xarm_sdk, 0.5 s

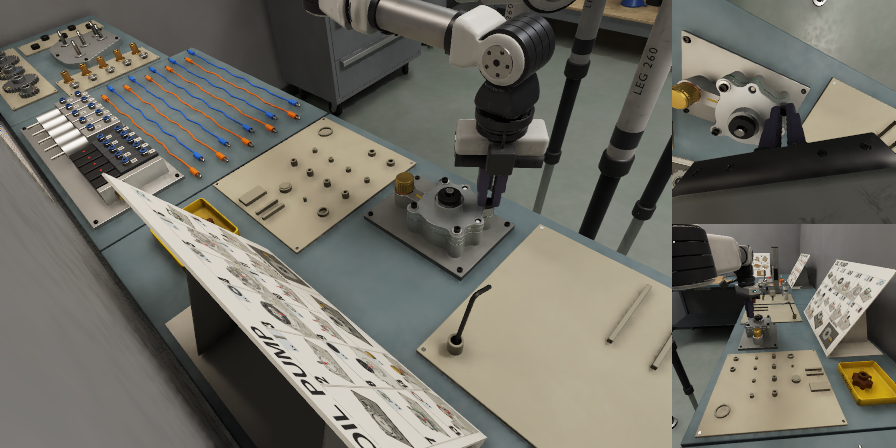R 526 193 66, 1 0 -100, -75 66 -1, 9. Base. Camera 923 521 527, -28 -65 -71, -85 51 -13
arm.set_servo_cartesian([526.4, 192.7, 66.1, -179.6, 0.0, -131.2])
arm.set_gripper_position(66)
base.move(0.0, 0.0, 0.0)

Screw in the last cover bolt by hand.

arm.set_servo_cartesian([525.0, 192.5, 66.2, -179.8, 0.0, -192.5])
arm.set_gripper_position(53)
